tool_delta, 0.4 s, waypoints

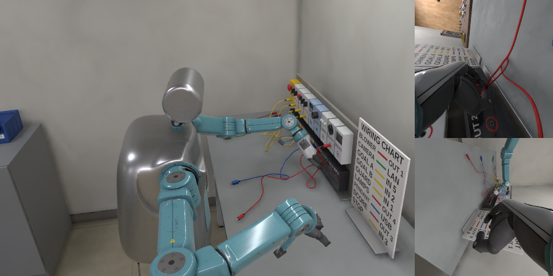R 250 693 783, 67 74 6, -9 0 100, 15, tips 17 26 106, 17 68 108, 6 43 74. L 407 850 1392, 59 80 4, -6 0 100, 2, tips 17 -34 107, 19 -57 108, 6 -45 62. Base. Camera 921, -4 44 90, 100 9 0

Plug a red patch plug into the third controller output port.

R500500500500500500501t500500500i500500500m500500499 L494500504500500500498t501491495i501508496m500500501 B500500500
